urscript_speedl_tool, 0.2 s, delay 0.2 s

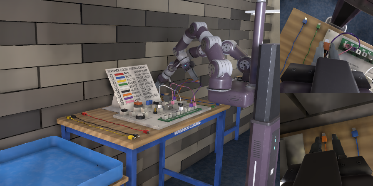R 135 413 2251, -48 77 43, 67 0 74, 32. L 379 298 1969, 52 82 -24, -43 0 -90, 17. Base. Camera 479, 0 20 98, 100 -1 0

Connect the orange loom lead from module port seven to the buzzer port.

speedl(in_tool([0.002, -0.002, 0.001, 0.01, 0.02, -0.01]), a=5) # right
rq_move(168) # right
speedl(in_tool([0.000, 0.000, 0.000, 0.00, 0.00, 0.00]), a=5) # left
rq_move(254) # left
set_base([0.000, 0.000, 0.00])
